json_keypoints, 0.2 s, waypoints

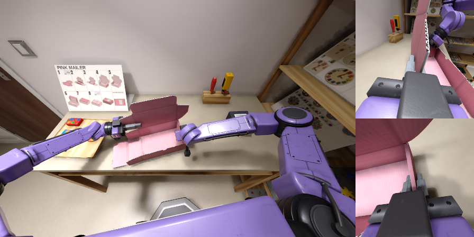R 489 -98 39, 57 5 -82, 9 -100 0, 15. L 530 122 125, 6 -100 -5, -99 -5 -14, 7. Base. Camera 125 -13 617, 63 -11 -77, -17 -99 0
{"right": {"points": [419.7, -104.5, 136.9, 486.9, -80.3, 38.8, 490.2, -115.6, 38.8]}, "left": {"points": [522.7, 241.7, 131.0, 516.7, 121.3, 123.3, 543.0, 122.7, 127.1]}, "base": [0.0, 0.0, 0.000]}

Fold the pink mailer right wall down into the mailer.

{"right": {"points": [421.6, -105.6, 135.0, 488.3, -82.5, 36.6, 491.9, -114.9, 36.8]}, "left": {"points": [522.4, 239.5, 129.1, 519.0, 119.3, 122.0, 539.3, 120.3, 124.7]}}
